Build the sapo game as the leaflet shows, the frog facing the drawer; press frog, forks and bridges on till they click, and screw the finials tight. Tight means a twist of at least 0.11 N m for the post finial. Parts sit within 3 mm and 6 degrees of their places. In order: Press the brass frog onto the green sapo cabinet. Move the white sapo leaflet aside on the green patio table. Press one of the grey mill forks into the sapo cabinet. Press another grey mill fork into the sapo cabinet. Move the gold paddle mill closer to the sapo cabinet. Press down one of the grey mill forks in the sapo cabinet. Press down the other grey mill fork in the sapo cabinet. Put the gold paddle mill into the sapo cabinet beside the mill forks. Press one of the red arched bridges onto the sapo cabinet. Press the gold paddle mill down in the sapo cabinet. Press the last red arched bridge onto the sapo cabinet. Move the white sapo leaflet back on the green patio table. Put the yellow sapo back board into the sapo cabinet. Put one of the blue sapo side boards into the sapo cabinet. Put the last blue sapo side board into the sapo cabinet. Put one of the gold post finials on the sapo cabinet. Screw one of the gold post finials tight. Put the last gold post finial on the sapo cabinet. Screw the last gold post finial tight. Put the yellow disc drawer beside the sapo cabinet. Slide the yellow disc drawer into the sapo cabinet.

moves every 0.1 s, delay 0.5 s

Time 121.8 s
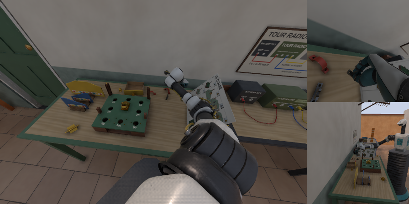C548 R558636413512599491564499577001t516537624i523554625m507552626r490541558l479539553e563594320 E454546

R476480469491484495500
R472482473491484499500i498493498r499501499
R467485478491484504500
R464488483492485508500
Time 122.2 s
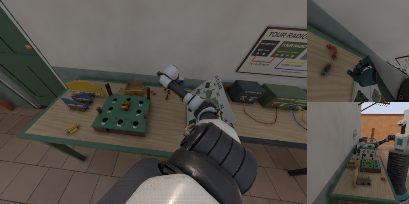C548 R548627401526595484545502589001t516537624i524554625m507552626r490541557l478541552e567593319 E454546

R462489484492485510500
R462490483492485511500
R463490482493485511500
R466489481493485510500
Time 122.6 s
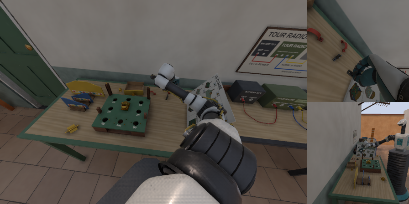C548 R539621391534592480527510596001t516537624i524554625m507552626r490542556l478541551e570591318 E454546

R467488479493485510500
R468487477493485509500
R468486475493484509500
R468486474493484509500
